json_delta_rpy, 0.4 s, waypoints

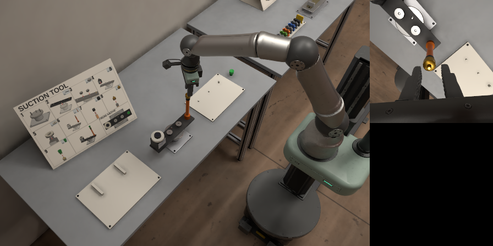R 275 -498 245, 1 -1 -100, -61 -79 0, 30. Base. Camera 971 69 1249, -45 -38 -81, -66 75 1

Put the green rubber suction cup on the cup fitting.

{"arm": {"position": {"x": -83.5, "y": -5.1, "z": 2.6}, "rotation": {"roll": -7.0, "pitch": -8.8, "yaw": -6.7}, "grip": 0.45}, "base": {"forward": -0.2, "left": 0.0, "turn_left": 0.0}}
